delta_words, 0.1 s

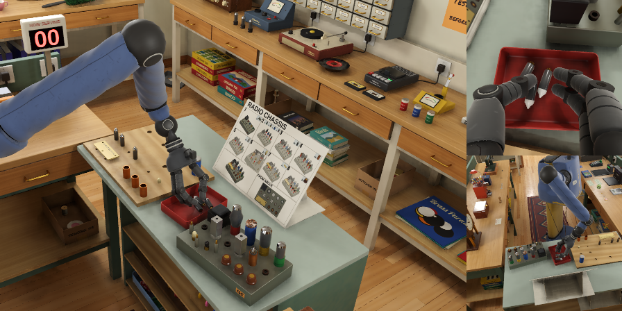R -56 1081 1439, 44 79 -43, -71 0 -71, 26, tips 0 -24 176, 15 24 178, -15 24 178. Base. Camera 1127, 3 53 85, 100 -6 0

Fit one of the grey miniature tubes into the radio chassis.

R up 1 tipaway 0 close 1t500500500i500499500m500499500 B500500500
